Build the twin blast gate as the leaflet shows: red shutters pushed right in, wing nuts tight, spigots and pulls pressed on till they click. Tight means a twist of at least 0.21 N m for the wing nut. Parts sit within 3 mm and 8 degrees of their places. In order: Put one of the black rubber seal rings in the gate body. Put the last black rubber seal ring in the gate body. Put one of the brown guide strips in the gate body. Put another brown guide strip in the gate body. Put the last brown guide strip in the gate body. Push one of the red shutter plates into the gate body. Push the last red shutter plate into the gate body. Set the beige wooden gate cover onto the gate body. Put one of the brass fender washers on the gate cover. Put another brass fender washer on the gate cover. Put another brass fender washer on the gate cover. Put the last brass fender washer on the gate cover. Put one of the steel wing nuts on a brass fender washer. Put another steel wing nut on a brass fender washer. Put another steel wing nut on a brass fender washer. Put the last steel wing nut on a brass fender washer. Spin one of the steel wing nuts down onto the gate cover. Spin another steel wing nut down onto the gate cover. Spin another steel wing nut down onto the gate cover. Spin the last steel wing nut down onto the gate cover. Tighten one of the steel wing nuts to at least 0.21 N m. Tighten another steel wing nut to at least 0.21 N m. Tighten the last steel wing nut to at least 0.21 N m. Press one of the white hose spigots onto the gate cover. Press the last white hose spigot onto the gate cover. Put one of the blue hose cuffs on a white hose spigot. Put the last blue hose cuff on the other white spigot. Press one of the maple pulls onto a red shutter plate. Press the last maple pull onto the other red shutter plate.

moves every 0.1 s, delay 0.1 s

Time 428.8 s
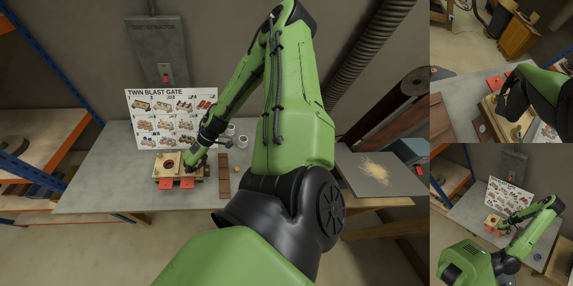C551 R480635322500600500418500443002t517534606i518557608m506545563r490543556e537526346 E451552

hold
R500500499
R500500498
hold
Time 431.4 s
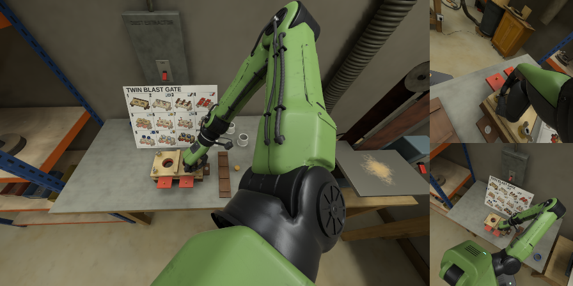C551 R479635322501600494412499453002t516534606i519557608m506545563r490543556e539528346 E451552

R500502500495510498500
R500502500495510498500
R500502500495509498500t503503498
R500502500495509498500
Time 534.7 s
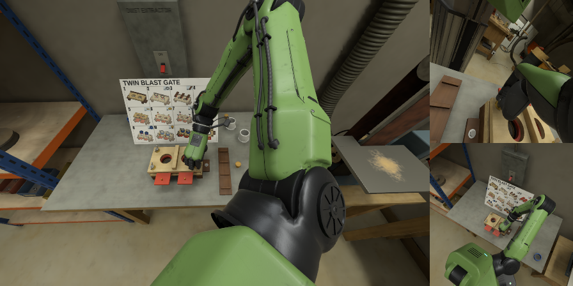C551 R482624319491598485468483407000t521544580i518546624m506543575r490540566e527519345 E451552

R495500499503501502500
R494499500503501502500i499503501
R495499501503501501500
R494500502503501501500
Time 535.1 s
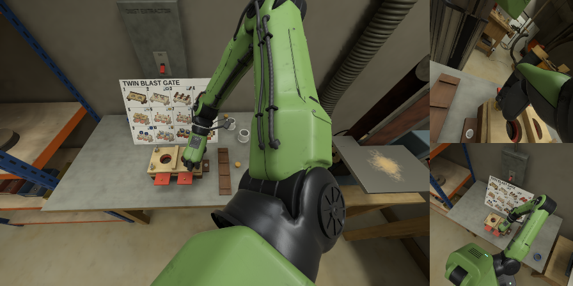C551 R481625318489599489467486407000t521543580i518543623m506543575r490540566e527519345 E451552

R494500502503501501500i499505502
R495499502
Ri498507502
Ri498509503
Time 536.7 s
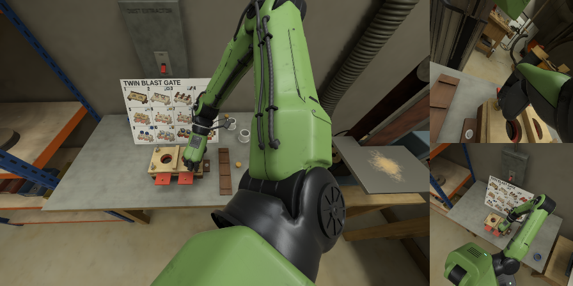C551 R481625318489599489467486407000t521544580i516555626m506543575r490540566e528519345 E451552

R496500500504502502500i500497499
R496500501503502502500i501495499
R497499501502501502500
R497500500502501501500
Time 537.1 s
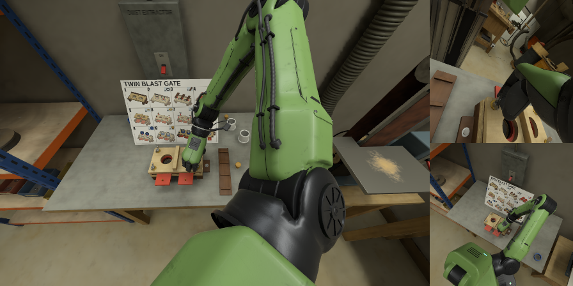C551 R479625318486599494465490407000t521544580i516553626m506543575r490540566e529518345 E451552

R497500501i501494498
R498500501501500501500i501493498
Ri501493498
hold
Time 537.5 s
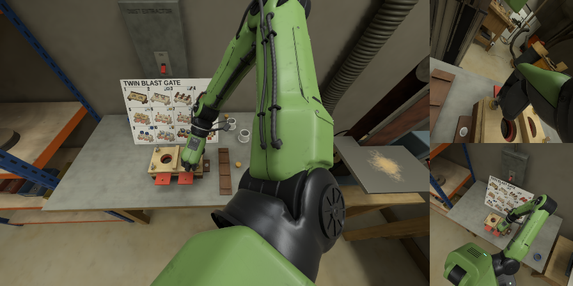C551 R479625318485599496465491407000t521544580i517551626m506543575r490540566e529518344 E451552

R500500501i501491497
R500499501
R500496499499500499500i501491497
R500493498497499499500i502491497
R504491499494498497500i501491497
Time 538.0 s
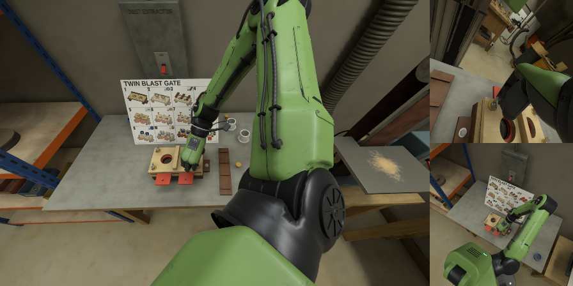C551 R479624318486599495465490407000t521544580i517549625m506543575r490540566e529518344 E451552

R508493502492496495500i501492497
R509497506492496496500
R507502507493498497500i500498499
R505505505497499498500i500501501
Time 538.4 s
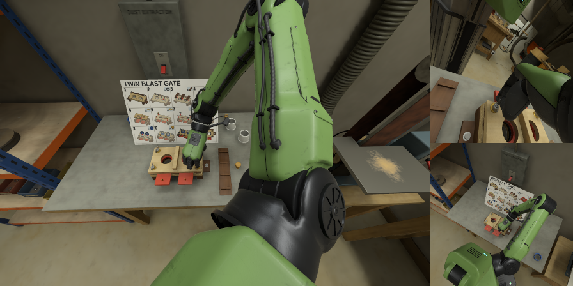C551 R481622319491598484468482407000t521544580i518543623m506543575r490540566e528518344 E451552

R503507502i499504502
R501506501502500501500
R499505500502501501500
R499503500
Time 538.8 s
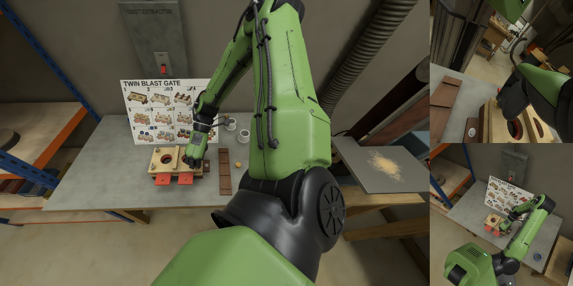C551 R482624320491598484469482407000t521544580i517546624m506543575r490540566e528520345 E451552

Ri500502501
hold
hold
R498500498499506501500i499502501
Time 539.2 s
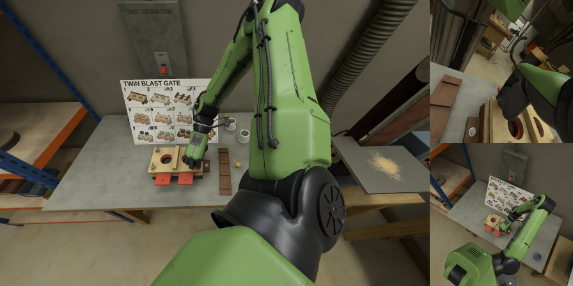C551 R482625320491598485468483407000t521544580i518547624m506543575r490540566e528520345 E451552

R496500497499512501500
R496500498499512501500
R496499501499510501500
R496499502498511501500
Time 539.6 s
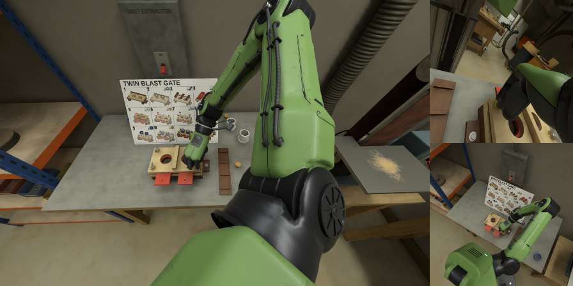C551 R481624319488598485455481413000t521544580i517546624m506543575r490540566e533522345 E451552

R496500503497513501500
R495500504496514501500
R495500505495514501500
R495500505494513500500
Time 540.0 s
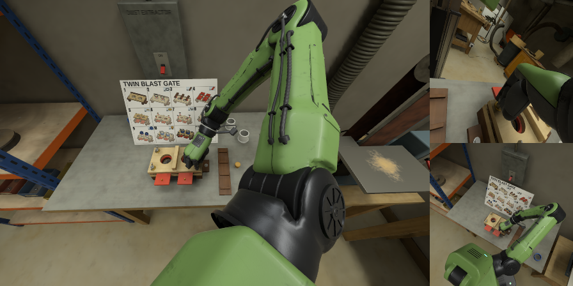C551 R480625319484597482442476422000t521544580i518545623m506543575r490540566e542527346 E451552

R495500506494512500500
R495500506496510500500
R495499506497508500500
Ri498507502
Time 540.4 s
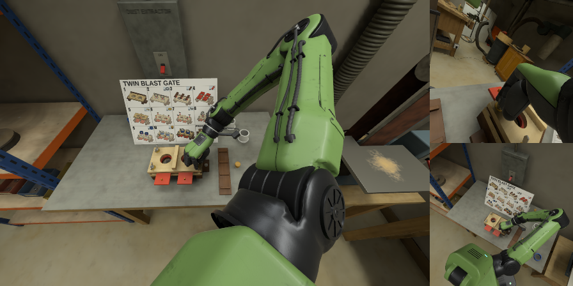C551 R479625319481595476430470436000t521544580i518543623m506543575r490540566e550532345 E451552

R496499506500502500500
hold
hold
R496500507501501500500i498509503
R495500508502502500500
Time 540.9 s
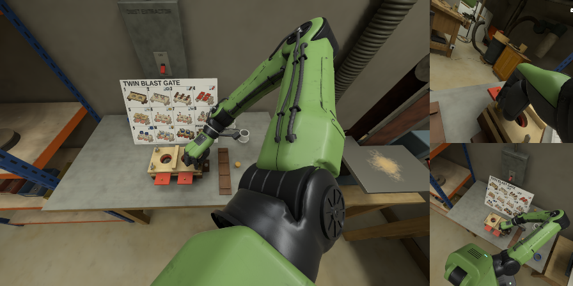C551 R479625319480595475428469438000t521543580i518543623m506543575r490540566e552533345 E451552

R495499508i498510503
R495499508502501500500i497513504
R495499508
hold
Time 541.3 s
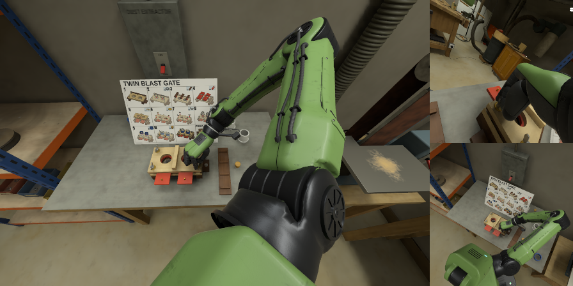C551 R479625319480595476427469439000t521544580i518543623m506543575r490540566e552533345 E451552

Ri497515504
hold
Ri496516504
R494499507502501500500i496516504
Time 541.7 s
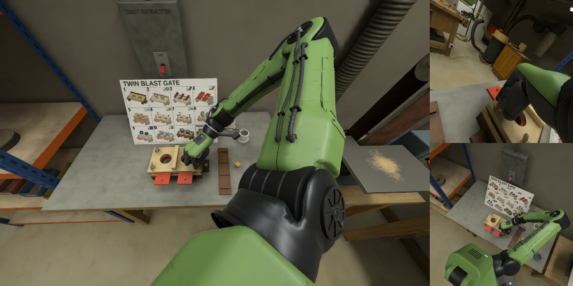C551 R479625320480595476427469439000t521544580i518544623m506543575r490540566e551533345 E451552

R494499508i496516504
R493499509502501500500i496517504
R493499510503501500500i496518504
Ri495519504
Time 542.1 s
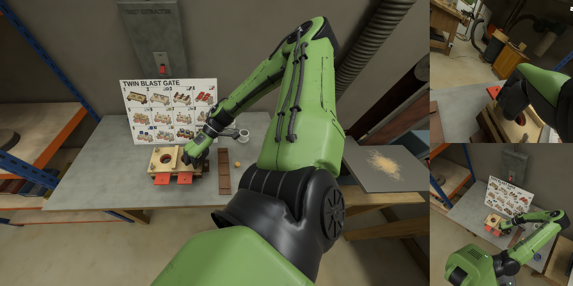C551 R478624320480595477427470439000t521544580i518545623m506543575r490540566e551533345 E451552

hold
Ri495519504
hold
Ri495520504
R493499509502502501500i495521504
R493499510
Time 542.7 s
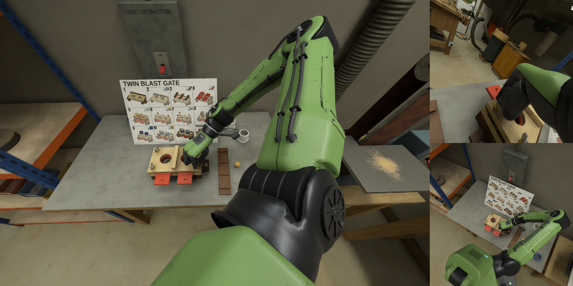C551 R478625320480595478427470439000t521544580i518545624m506543575r490540566e551533345 E451552

hold
R492500511503501500500i495522504
Ri495523504
hold
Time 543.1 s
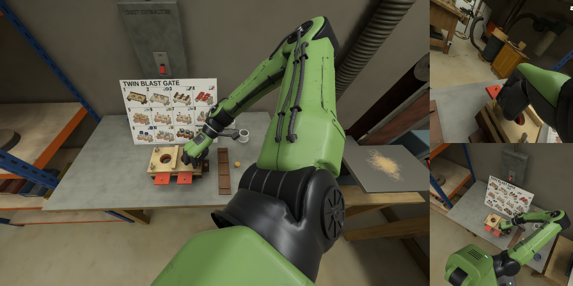C551 R478625320479596479426471439000t521544580i518545624m506543575r490540566e551533345 E451552

hold
R492500512501503500500
R492500512501505501500
R492500513501505501500i494523504
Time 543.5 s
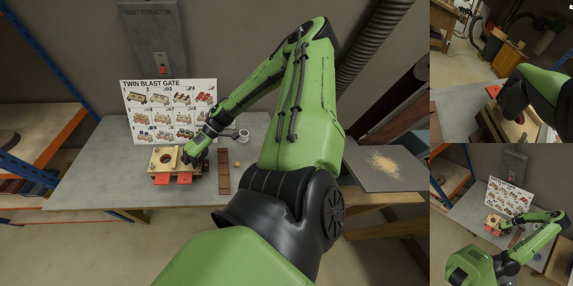C551 R477625321479595478425470441000t521544580i518545624m506543575r490540566e551533345 E451552

R492500514501504500500
hold
R493500513502502500500
hold
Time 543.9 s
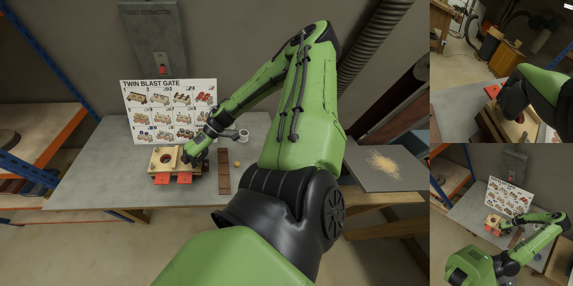C551 R477625321478595478423469444000t521544580i517546624m506543575r490540566e553535345 E451552

hold
R493500514i494521504
R492500514503502500500
R492500515
Ri495521504
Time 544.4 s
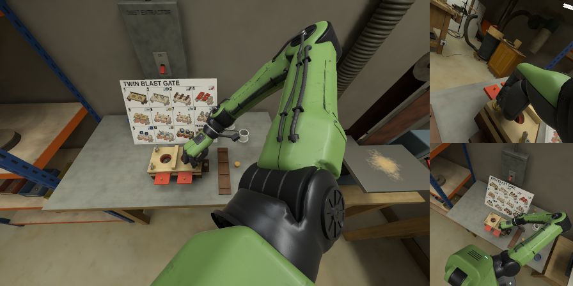C551 R477625321478595478423469445000t521544580i518545624m506543575r490540566e553535345 E451552

Ri494522504
Ri494522504
Ri494522504
Ri494522504
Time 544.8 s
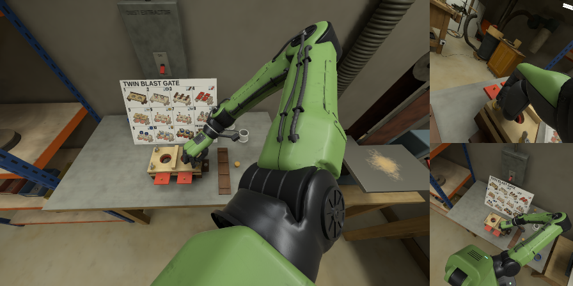C551 R477625321478595478423469445000t521544580i517546624m506543575r490540566e553535345 E451552

hold
R494500512502500500500
R496500509500499500500
R497500507499498500500
R499500504498498499500i494522504
R499500502498498499500
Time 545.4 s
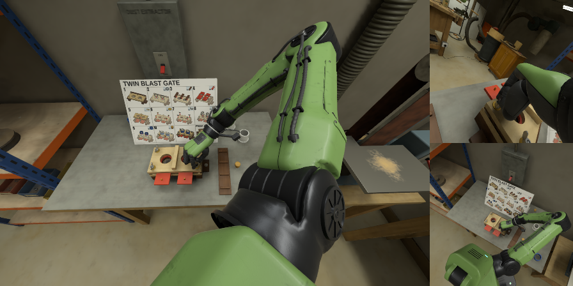C551 R478625320478595476424468444000t521544580i517549625m506543575r490540566e554535344 E451552

R500500499i497507501
R502500497i502486497
Ri503481496
Ri503484496
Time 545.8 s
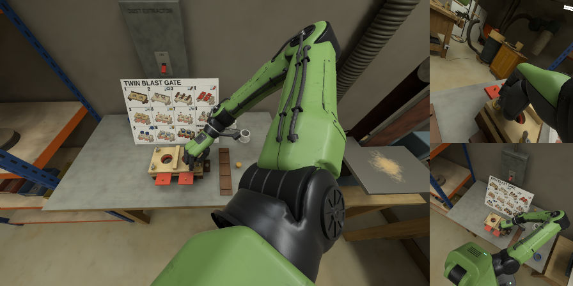C551 R479625320479594474425468443000t521544580i515559627m506543575r490540566e554535344 E451552

R500500500500500500500i501492498
hold
Ri500495499
R500495501e500495500
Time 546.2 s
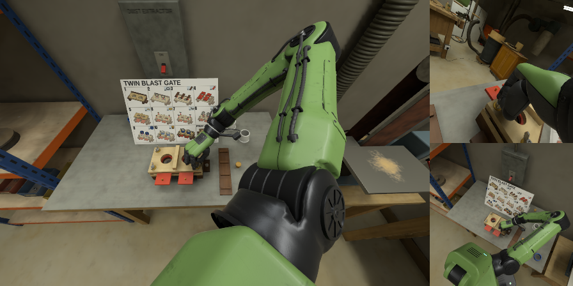C551 R479625320479594473425467443000t521544580i517550625m506543575r490540566e554535344 E451552

R500488501i501496499e500488500
R500484501i500497499e500484500
R500487501i500499500e500487500
Ri500501500
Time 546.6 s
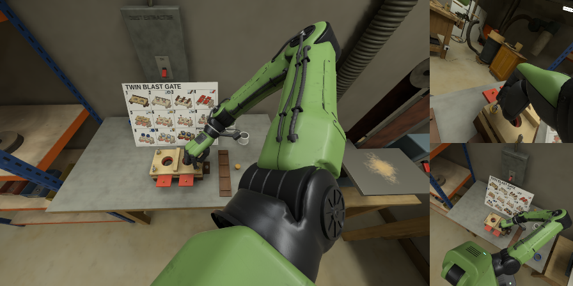C551 R479625320479594474425467443000t521544580i517546624m506543575r490540566e554536344 E451552

Ri500502501
Ri500502501
hold
hold
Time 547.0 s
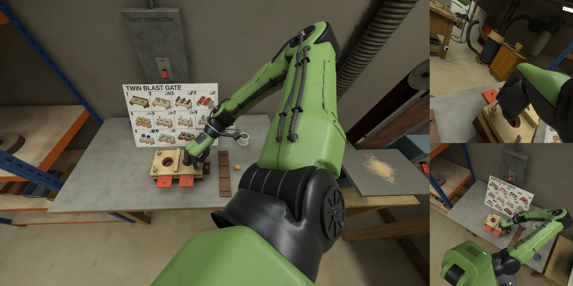C551 R479625320479594474425467443000t521544580i518547624m506543575r490540566e554535344 E451552

R500499502501498500500
R500498506503496499500
R500498510504495499500
R501498513504494499500
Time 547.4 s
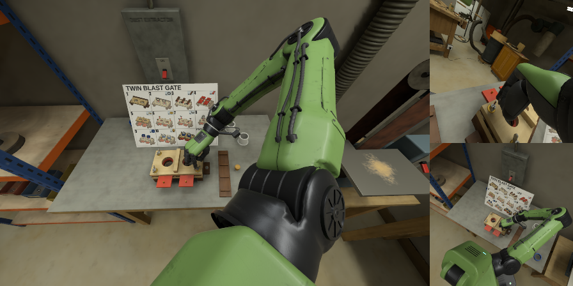C551 R479624322481595476427470439000t521544580i518547624m506543575r490540566e553533344 E451552

R501498515505493498500
R501498515505492498500
R501499514506492498500
R501501515506492498500
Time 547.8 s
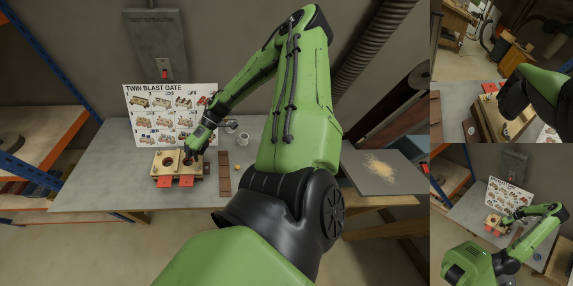C551 R480624328485597481433476430000t521544580i518547624m506543575r490540566e546528345 E451552

R502502516506492498500
R502502515505492499500
R502502514504492499500
R501502512504493499500
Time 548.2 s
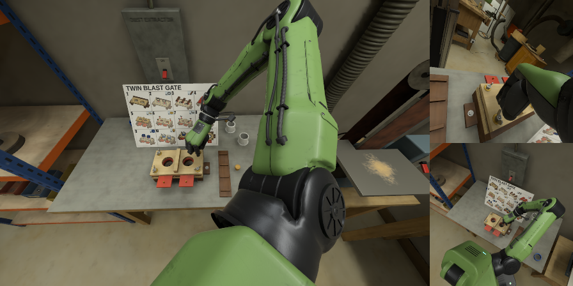C551 R481625335489599487442483421000t521544580i518547624m506543575r490540566e539525345 E451552

R500501510503495499500
R500501508503496499500
R500505505503498499500
R500508501503500500500
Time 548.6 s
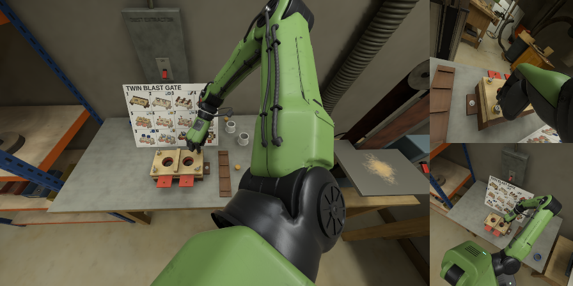C551 R481625339491599491448488416000t521544580i518547624m506543575r490540566e534523346 E451552

R500509499503501500500
R500508499503501500500
R500507499
R499505499502500500500
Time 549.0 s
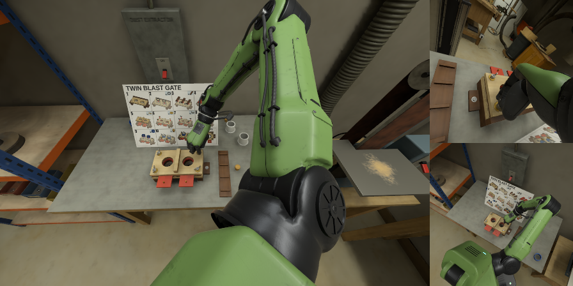C551 R481629339491600495447491416000t521544580i518547624m506543575r490540566e533524346 E451552

hold
hold
R500500500
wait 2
R499500502501500500500
R498499504501501500500
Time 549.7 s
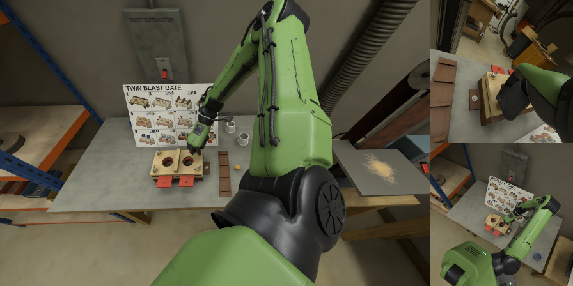C551 R481630339491600497447492416000t521544580i518547624m506543575r490540566e533524346 E451552

R498499503501504501500
R498500501500508502500
R497500501500510502500i499501500
R497500501500511503500
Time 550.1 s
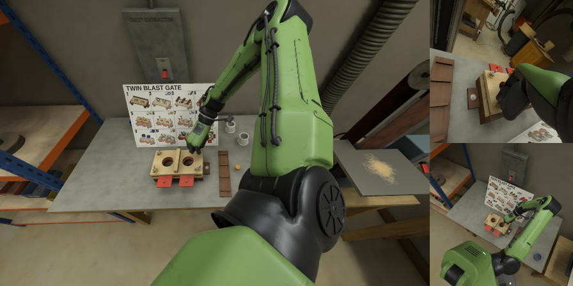C551 R481630340490599498442493419000t521544580i518547624m506543575r490540566e535525346 E451552

R496500502499511504500
R496499502499511504500i499502501
R496499503498511503500i499503501
R497499503498512503500i499503501
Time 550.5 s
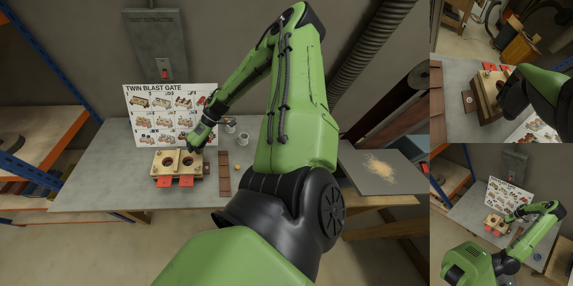C551 R479630340485599499430489429000t521544580i518546624m506543575r490540566e543528346 E451552

R496499503497513504500
R497500504496515505500
R497500506495515505500i499505502
R497499506494515504500
